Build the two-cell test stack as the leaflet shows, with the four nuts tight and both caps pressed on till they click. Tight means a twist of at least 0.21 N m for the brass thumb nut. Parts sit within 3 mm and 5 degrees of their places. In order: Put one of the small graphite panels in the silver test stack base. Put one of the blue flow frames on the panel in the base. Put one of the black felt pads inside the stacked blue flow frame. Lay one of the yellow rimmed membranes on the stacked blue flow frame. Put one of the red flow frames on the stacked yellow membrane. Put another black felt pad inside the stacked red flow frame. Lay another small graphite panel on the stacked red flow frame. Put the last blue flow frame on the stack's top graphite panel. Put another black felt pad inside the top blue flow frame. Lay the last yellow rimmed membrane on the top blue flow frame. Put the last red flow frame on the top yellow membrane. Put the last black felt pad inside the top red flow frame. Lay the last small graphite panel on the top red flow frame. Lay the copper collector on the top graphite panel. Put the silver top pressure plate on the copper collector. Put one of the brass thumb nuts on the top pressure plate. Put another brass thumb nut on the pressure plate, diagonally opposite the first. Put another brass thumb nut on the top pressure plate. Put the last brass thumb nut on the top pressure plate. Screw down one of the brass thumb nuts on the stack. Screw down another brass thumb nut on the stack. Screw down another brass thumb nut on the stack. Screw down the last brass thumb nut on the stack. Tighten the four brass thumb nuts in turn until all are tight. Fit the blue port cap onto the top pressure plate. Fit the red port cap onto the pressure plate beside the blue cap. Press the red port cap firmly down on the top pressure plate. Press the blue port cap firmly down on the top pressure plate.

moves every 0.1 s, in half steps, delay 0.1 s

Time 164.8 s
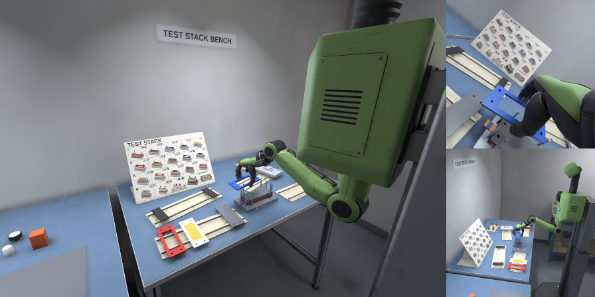C519 R532607453491599511440486579053t514513624i523581625m507581626r490543556e597586376

B502500460
B501500467
R498500500 B501500474
B501500482
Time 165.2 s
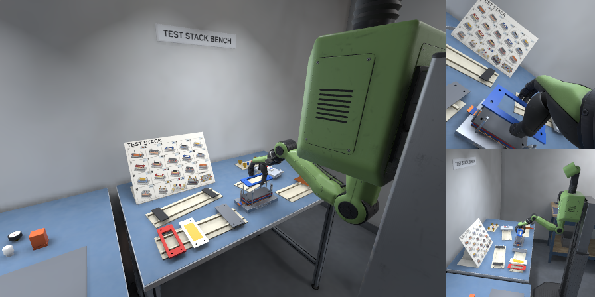C519 R544607457493599512448486584053t514513624i523581625m507581626r490543556e600586374

R498498500 B501500490
hold
hold
hold
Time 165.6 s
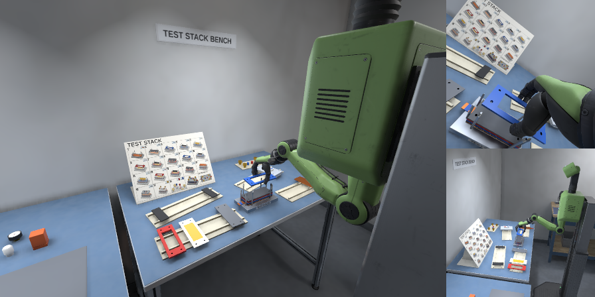C519 R546606458493599512450486585053t514513624i523581625m507581626r490543556e601586374

R496504499 B500500500
R492508500500498500500
R485514499500496500500
R483518498498496500500
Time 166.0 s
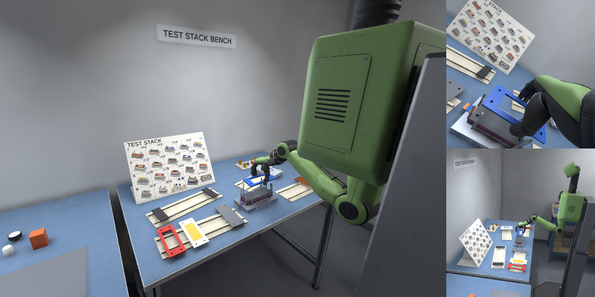C519 R545608457493599512448486585053t514513624i523581625m507581626r490543556e599586373

R487518499
R494514499
R498510499
R501506498
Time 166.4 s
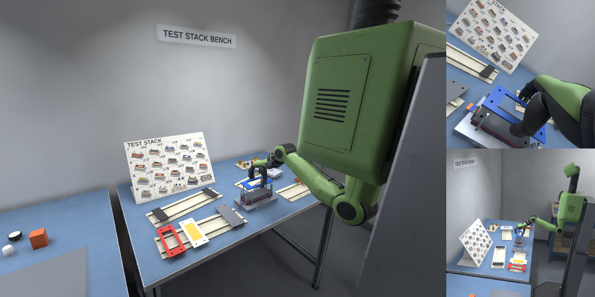C519 R543612457492599511448487584053t514513624i523581625m507581626r490543556e598586373

R503504495
R503504495
R501504498495500497500
R500504500493500496500
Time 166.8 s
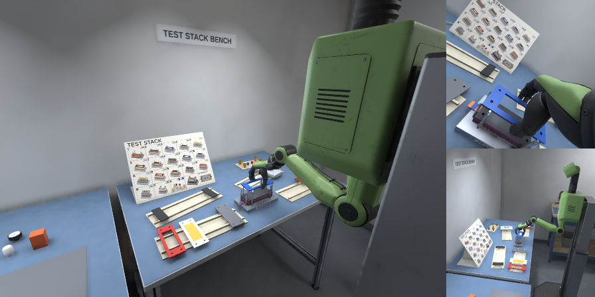C519 R543612456493599510448488584053t514513624i523581625m507581626r490543556e598586372

R499504502493500496500
R497504503
R499500502
hold
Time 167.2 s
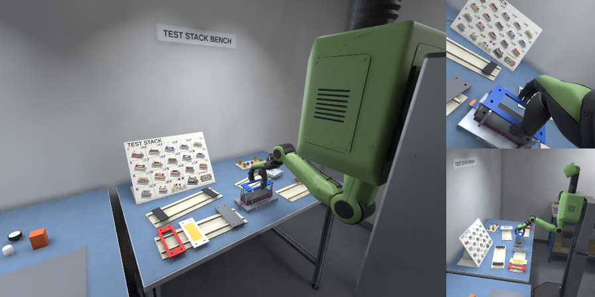C519 R543613457495600507447492585053t514513624i523581625m507581626r490543556e597586374

hold
hold
R500506500505500503500
R501510498510500506500
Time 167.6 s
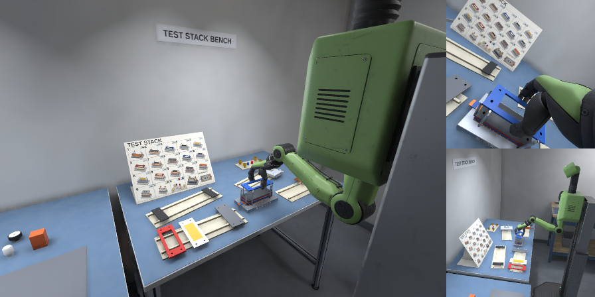C519 R543614457494600508448490585053t514513624i523581625m507581626r490543556e598586374

R501508498
R501506498
R500508498
R500510500498500499500
